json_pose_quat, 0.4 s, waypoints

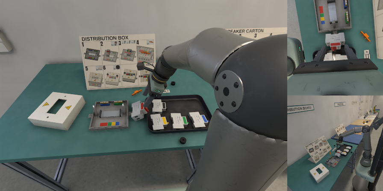R 445 102 110, 2 40 -92, 100 -4 0, 62. Base. Camera 14 144 547, 72 -5 -69, -8 -100 0
{"arm": {"position": [0.445, 0.102, 0.110], "rotation": [0.142, -0.707, -0.677, -0.148], "gripper": 0.062}, "base": [0.000, 0.000, 0.000]}

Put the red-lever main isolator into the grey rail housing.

{"arm": {"position": [0.446, 0.109, 0.057], "rotation": [0.139, -0.707, -0.678, -0.145], "gripper": 0.059}}
